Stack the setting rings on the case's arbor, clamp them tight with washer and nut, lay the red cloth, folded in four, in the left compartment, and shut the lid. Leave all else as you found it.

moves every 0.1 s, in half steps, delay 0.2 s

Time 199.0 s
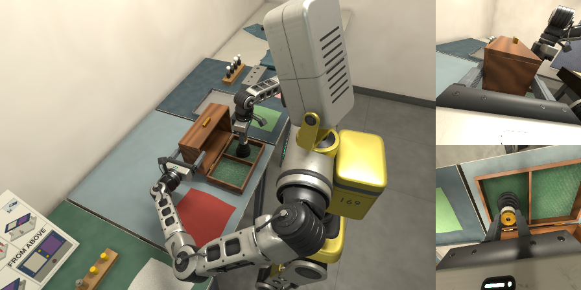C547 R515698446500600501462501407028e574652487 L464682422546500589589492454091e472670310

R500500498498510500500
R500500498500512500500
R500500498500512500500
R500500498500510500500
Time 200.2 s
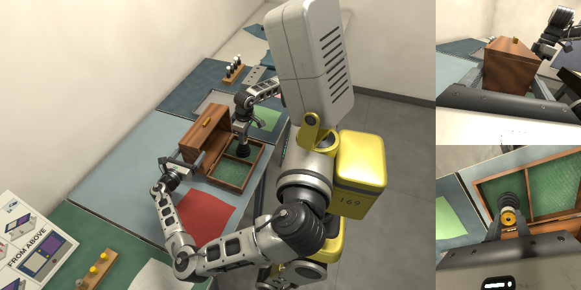C547 R515698446500600501450500413028e574652487 L464682422546500589589492454091e472670310

R500500498500514500500
R500500498500514500500
R500500498498516500500
R500500498498516500500
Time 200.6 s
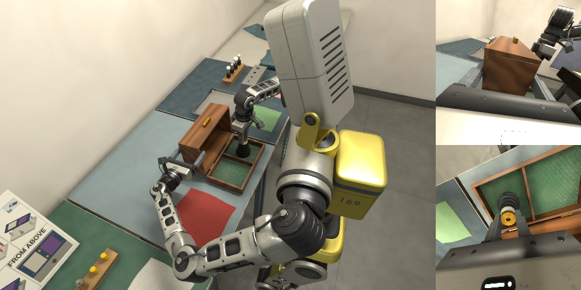C547 R515698446500600501444501417028e574652487 L464682422546500589589492454091e472670310

R500500498500514500500
R498500498500514500500
R498500498500514500500
R498500498500514500500
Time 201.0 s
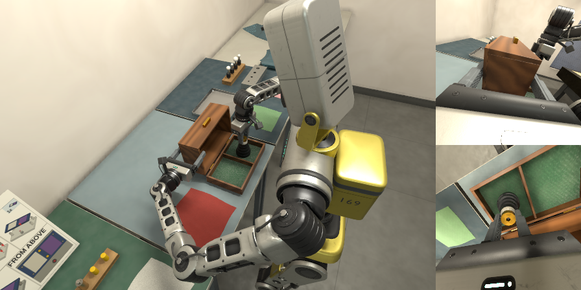C547 R515698446500600501437500422028e574652487 L464682422546500589589492454091e472670310

R500500498500514500500
hold
hold
R498500500500510500500
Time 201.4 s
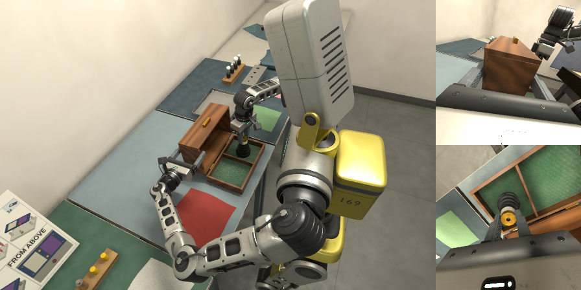C547 R515698446500600501431501428029e574653487 L464682422546500589589492454091e472670310

R498500500500514500500
R498500498500516502500
R498500498500516502500
R498500498500516500500
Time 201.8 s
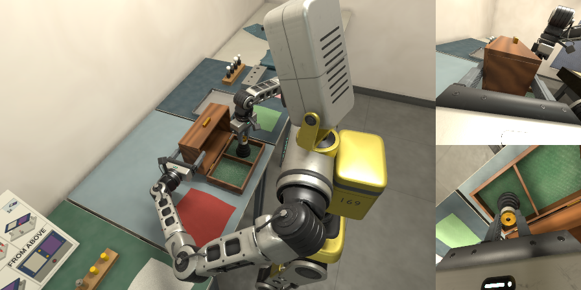C547 R515698446500600501427501431029e573653487 L464682422546500589589492454091e472670310

R498500500500516500500
R498500500500516500500
R500500498500514500500
hold
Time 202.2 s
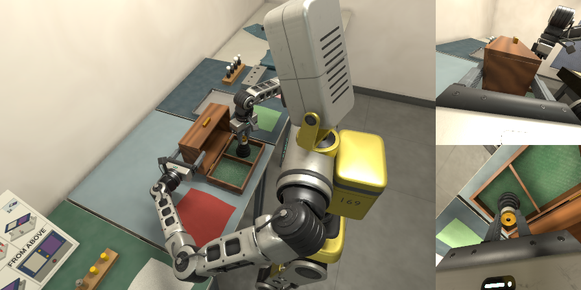C547 R515698446500600501421501439029e574653487 L464682422546500589589492454091e472670310

R498500500498504500500
hold
R498500500500502502500
hold
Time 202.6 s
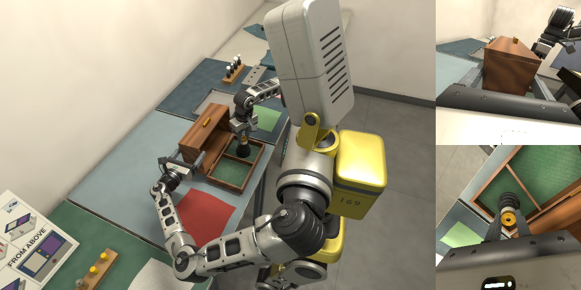C547 R515698446501600500417501444029e574653487 L464682422546500589589492454091e472670310

hold
R498500500500506500500
R500500500500512500500
R500500498500514502500
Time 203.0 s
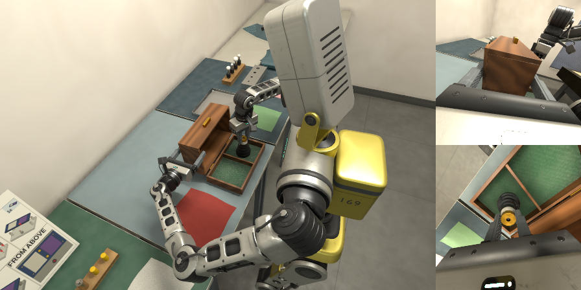C547 R515698446500600500417501445029e574653487 L464682422546500589589492454091e472670310

R500500498500514500500
R500500500500514500500
R498500500500514500500
R498500500500514500500
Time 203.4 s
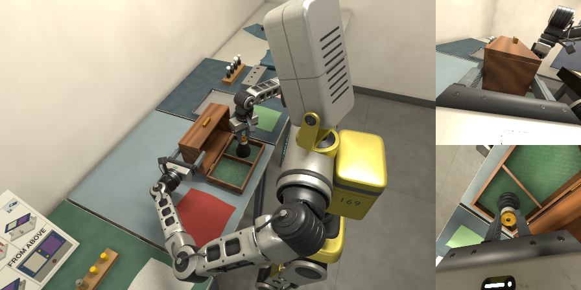C547 R515698446500600500412500453028e574654487 L464682422546500589589492454091e472670310

R500500500500512500500
R500500500500508500500
hold
hold
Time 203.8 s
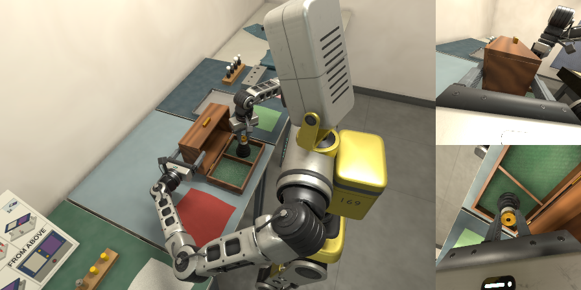C547 R515698446500600500408500460028e574654487 L464682422546500589589492454091e472670310

L500500500500500500500
hold
hold
hold
L500500500500500500500
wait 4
R500500500500502500521 L500500500500500500519
hold
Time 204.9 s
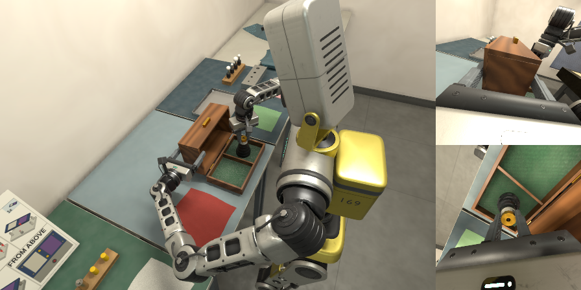C547 R515698446500600500408500462028e574654487 L464682422546500589589492454091e472670310

hold
hold
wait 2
R500486500 L494500482502502502500
R500472500 L486498462502502502496
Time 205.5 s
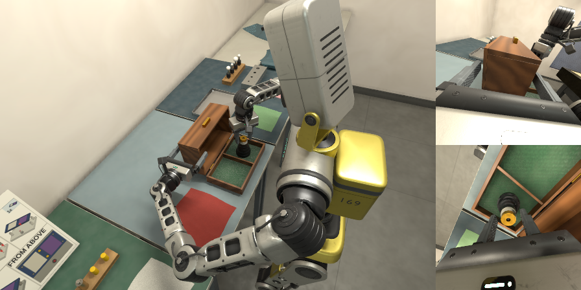C547 R515698446500600500407500462049e574654487 L464682422546500589588492454110e472670310

R500462498 L478488446
R502456498e490480508 L475476439500500500490
R504452499e491470510 L486458445
R504452499e491468510 L500442457500500500491
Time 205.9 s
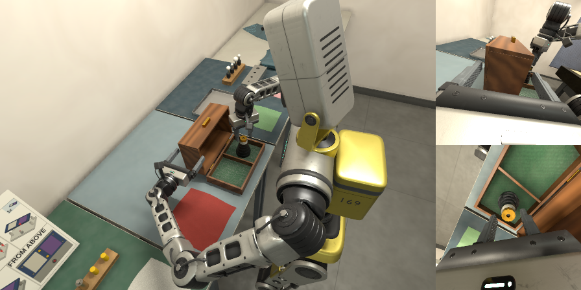C547 R515693446500600500407500462049e573653487 L462681415547500588588493453106e472669305

R502452498e491468510 L510434465
R504452501e492468508 L515432473500500500488
R504452501e490468506 L516430475
R504454501e494470507 L518428475500502500489
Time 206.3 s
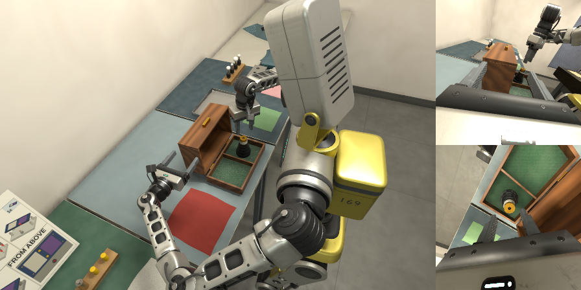C547 R516682445500600500407500462049e570646489 L461669405546500589588493454088e471663293

R505454503e499468506 L519428478
R507452504e497468503 L521430480500500500489
R507452504e499470504 L523428481
R508456502e498470502 L524432483500500500496
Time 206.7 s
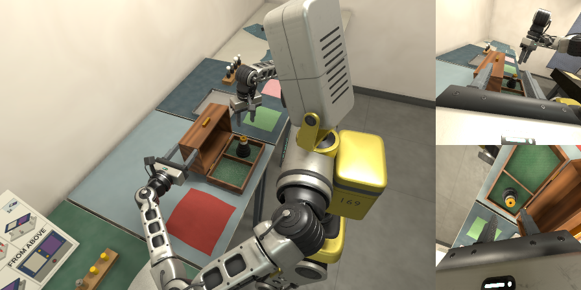C547 R517671446500600500407500462049e569639491 L465653399547501588588493453065e470656285

R506468501e500480502 L519448488
R503480503e500484500 L512464492
R502490502e502492500 L505482495
hold
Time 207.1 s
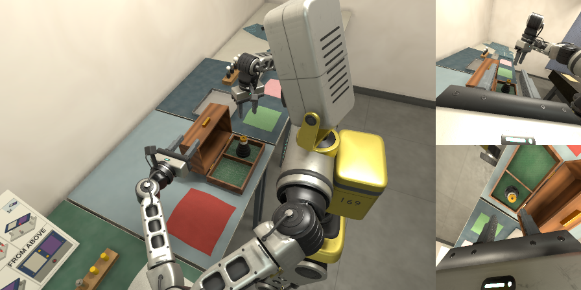C547 R519662446500600500407500462049e569633491 L469639396546501589589493454050e470649280

L500500500
hold
hold
B500500495
B500500485
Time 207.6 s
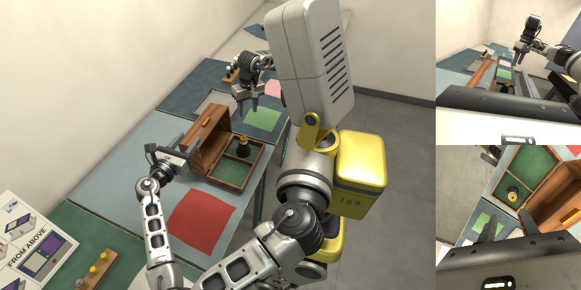C547 R519660447500600500407500462049e569632491 L470637395546501589588493454050e470648279

B499500475
L502500502 B499500466
B499500456
B499500448
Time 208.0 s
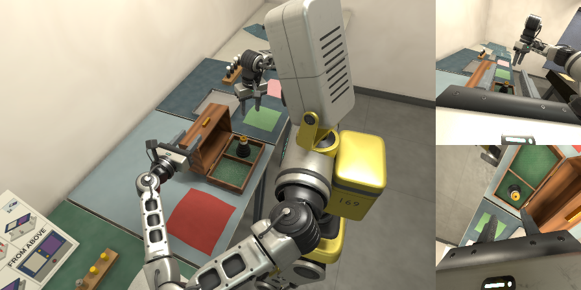C547 R523660448500600500406500466049e575632491 L472637399550501587586493450050e466648283

R502500502 L500500502500502500500 B499500441
B499500435
B499500429
L500500500 B499500425
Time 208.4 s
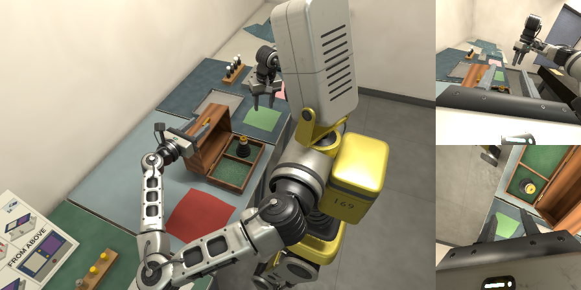C547 R537660454500600500402500481049e596632487 L479637413563501577577493437050e456648300

B498500423
B498500423
B498500423
L500500500 B499500424
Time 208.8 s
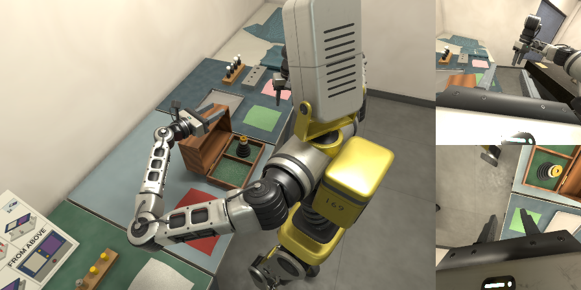C547 R560660457500600500400500504049e625632477 L494637431580501561560493421050e446648326

B499501427
B499501431
B499500437
B499500443
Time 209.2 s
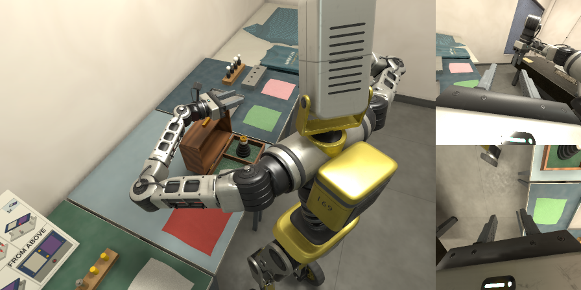C547 R583660455500600500404500528049e651632459 L513637445592501540540493409050e441648354

B499500451
B499500460
R498500500 B499500469
L498500500 B499500478
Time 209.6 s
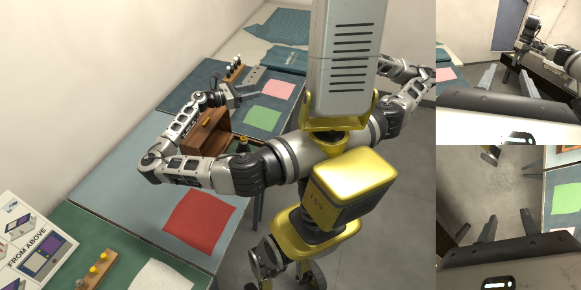C547 R600660450500600500410500544049e667632442 L530637452597501523523493403050e443648376

B500500489
R498500500 L496500499 B497500497
B486500501
B471500501
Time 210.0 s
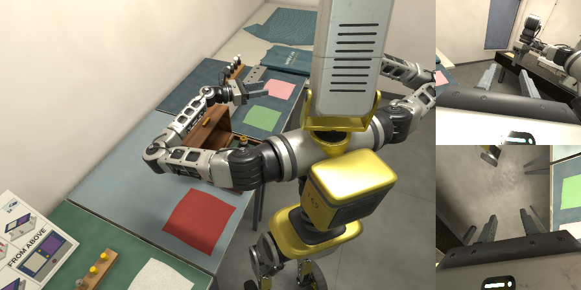C547 R607660447500600500414500551049e673632434 L536637454599501516516493402050e444648385

B457500500
L503498495500498500500 B448500500
B444500500
B445500500
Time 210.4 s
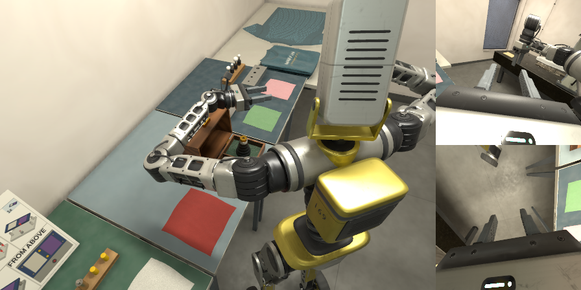C547 R610661436501600500414501550049e676632424 L539637444599501517517493402050e448648373

B450500500
R500500502 B460500501
B473500501
B488500500
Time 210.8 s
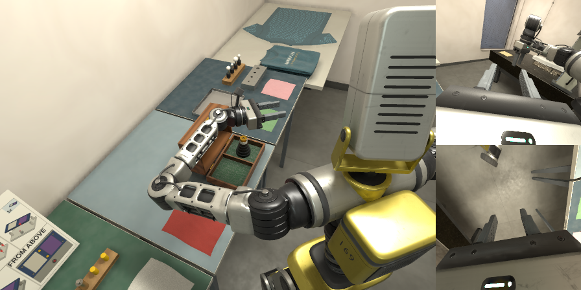C547 R617660413500600500414500550049e683632401 L547637420598501518518493402050e455648350

B499500504
B502500514
B501500526
L499498496 B499500537
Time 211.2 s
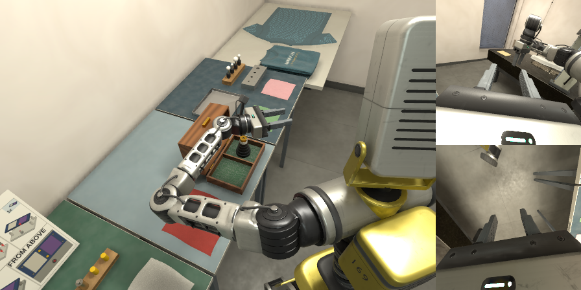C547 R619660406500600500413500550049e685632394 L548637413598501518518493402050e457648342

B498500547
R498500502 B498500556
L498500500 B498500563
B498500569
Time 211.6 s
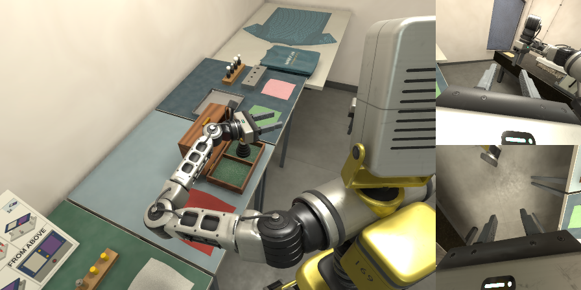C547 R609660410500600500408500540049e676632405 L538637409596501529529492404050e455648329

B498500573
B498500575
B498500576
B498499575
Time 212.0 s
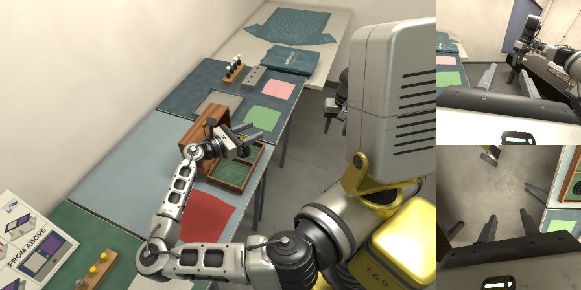C547 R589660414500600500402500520049e656632423 L520637398588501548548493413050e456648302

B498499571
B499500566
B499500560
B499500552
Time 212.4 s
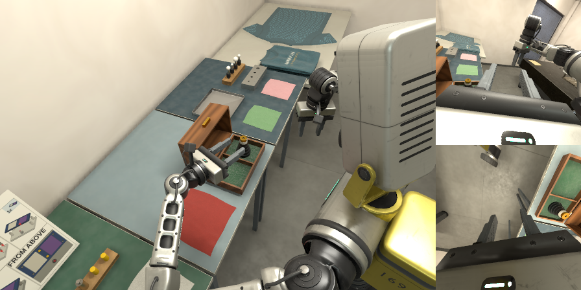C547 R567660413501600500400501497049e630632437 L504637381574501567567492426050e463648273

B499500542
R502500500 B499500532
L502500502 B499500521
B500500509
